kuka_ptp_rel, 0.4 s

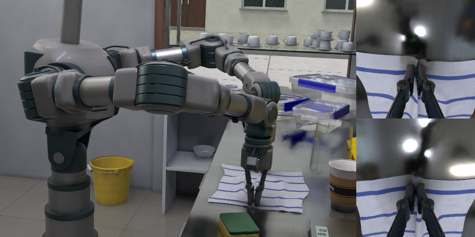R joints 108 29 -113 92 -79 73 -28, 534 -126 16, 0 0 -100, -100 4 0, 3. L joints 107 28 -112 90 -79 74 -33, 539 122 16, 0 0 -100, 100 -3 0, 4. Torso joints 287. Base. Camera 565 -1333 501, -18 96 -24, 98 19 3

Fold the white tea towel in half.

R: PTP_REL {A1 0.29, A2 0.12, A3 0.13, A4 0.23, A5 0.18, A6 0.26, A7 0.07}
R: GRIP(5.3)
L: PTP_REL {A1 0.21, A2 0.04, A3 0.14, A4 0.09, A5 0.12, A6 0.21, A7 0.03}
L: GRIP(1.0)
